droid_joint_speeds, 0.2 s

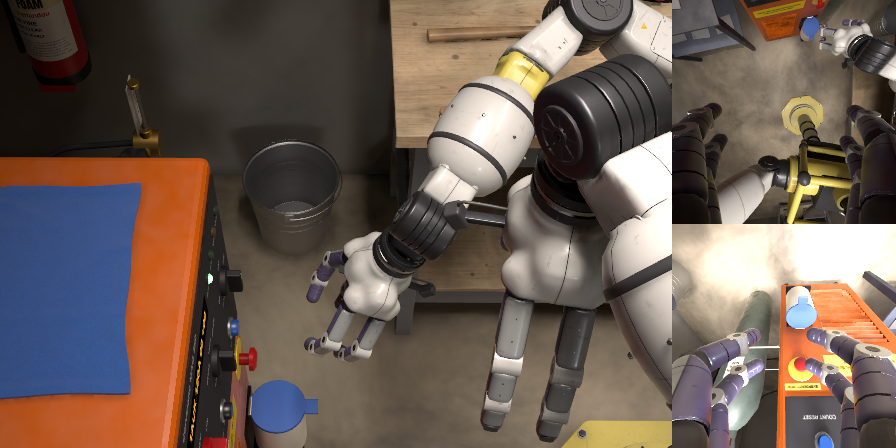R joints 114 3 -111 88 -92 60 157, 780 144 777, 42 16 -89, -35 94 0, 76, tips 29 -51 234, 29 51 235, -29 50 235, -29 -50 235. L joints -6 147 48 88 -29 110 -40, 449 352 1315, 0 0 -100, 18 -98 0, 202, tips 29 117 235, 29 -117 234, -29 -117 234, -29 117 234. Torso joints 405. Camera 471 890 2169, 22 -55 -80, -93 -37 0

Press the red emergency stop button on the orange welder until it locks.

[-0.17, -0.11, -0.05, -0.29, -0.05, -0.07, -0.14, 0.62, 0.000, 0.000, 0.000, 0.000, 0.000, 0.000, 0.000, 0.000, 0.000, 0.000, 0.000, 0.000, 0.01, 0.00, 0.00, 0.01, 0.00, 0.00, 0.01, 0.00, 0.000, 0.000, 0.000, 0.000, 0.000, 0.000, 0.000, 0.000, 0.000, 0.000, 0.000, 0.000, 0.000]
